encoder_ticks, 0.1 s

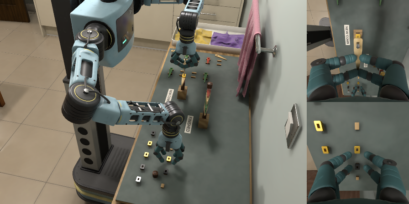R joints 84 76 -109 113 78 -68 36, 396 -343 61, 0 0 -100, 100 6 0, 26, tips 19 -21 131, 19 21 131, -19 21 131, -19 -21 131. L joints 89 28 -86 116 -90 93 92, 365 34 212, 0 0 -100, 100 6 0, 4, tips 19 10 108, 19 -10 108, -19 -6 108, -19 6 108. Torso joints 712. Base. Camera 527 -1064 976, -20 73 -66, 96 27 2
3005,2918,808,3335,2936,1275,2457,26,19,-21,131,19,21,131,-19,21,131,-19,-21,131,3057,2363,1065,3372,1025,3106,3094,4,19,10,108,19,-10,108,-19,-6,108,-19,6,108,712,0,0,2048

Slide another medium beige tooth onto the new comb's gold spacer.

3005,2918,808,3335,2936,1275,2457,27,19,-21,131,19,22,131,-19,21,131,-19,-21,131,3051,2363,1058,3370,1016,3100,3093,1,19,10,108,19,-9,107,-19,-3,105,-19,4,106,712,0,0,2048
